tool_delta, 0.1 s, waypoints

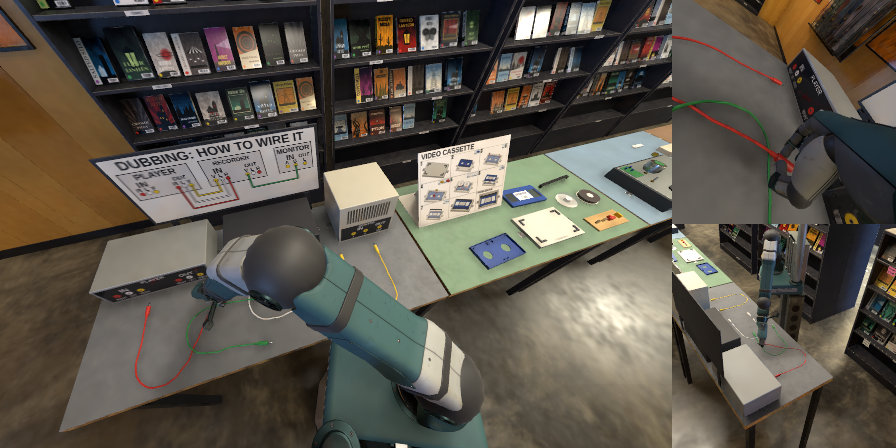R -385 723 248, 1 100 3, -94 0 34, 0, tips 18 34 106, 19 56 108, 6 44 65. Base. Head 6 52. Camera 750, 0 79 62, 100 0 0

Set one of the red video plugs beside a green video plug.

R499491501505503503499t500509495i503489493m500501499 B500500500
